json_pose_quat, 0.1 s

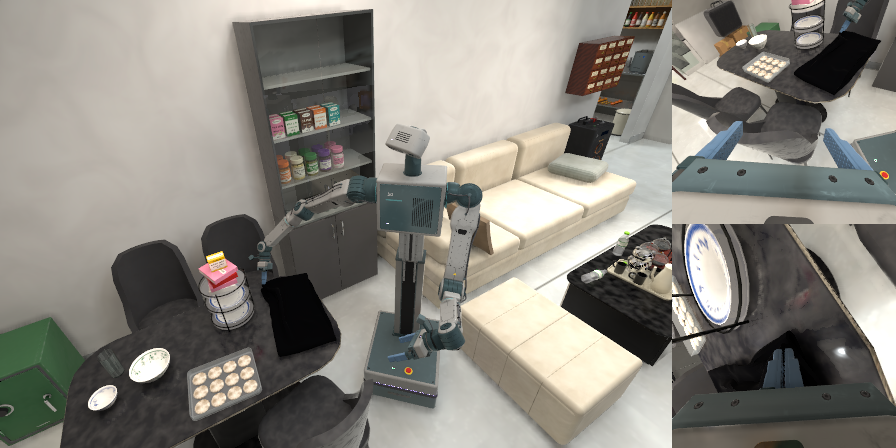R 170 -822 803, 60 11 -79, -78 -14 -61, 3. L 665 27 1099, 0 -83 -56, -94 19 -29, 110. Camera 1448 114 2162, -79 -28 -55, -29 96 -8
{"right": {"position": [0.170, -0.822, 0.803], "rotation": [0.248, -0.725, 0.608, -0.207], "gripper": 0.003}, "left": {"position": [0.665, 0.027, 1.099], "rotation": [0.266, 0.507, -0.724, 0.384], "gripper": 0.110}}

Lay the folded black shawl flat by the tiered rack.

{"right": {"position": [0.177, -0.821, 0.821], "rotation": [0.249, -0.725, 0.608, -0.208], "gripper": 0.000}, "left": {"rotation": [0.265, 0.507, -0.724, 0.385]}}
